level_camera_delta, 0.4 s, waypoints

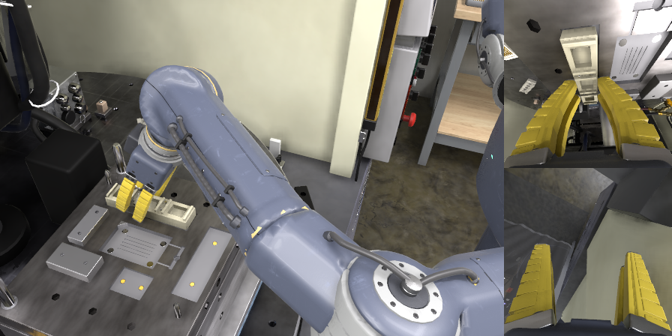R 158 407 1265, 0 100 0, -4 0 -100, 110. L -179 565 525, -39 91 15, -36 0 -93, 31. Camera 750, 0 69 73, 100 0 0

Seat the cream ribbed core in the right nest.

R500500500 L500503499500500500523
